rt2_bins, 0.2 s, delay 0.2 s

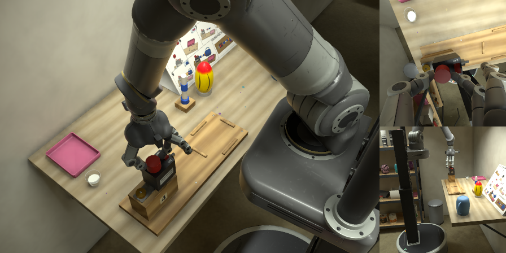R 421 128 215, 1 0 -100, -40 -92 0, 38, tips 0 -32 175, 30 96 176, 0 30 178, -30 96 176. Base. Camera 2 567 1056, 36 -53 -77, -85 -52 -3

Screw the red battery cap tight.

0 128 128 139 128 128 128 157 128 126 128 128 137 123 128 131 128 128 139 121 128 128 128
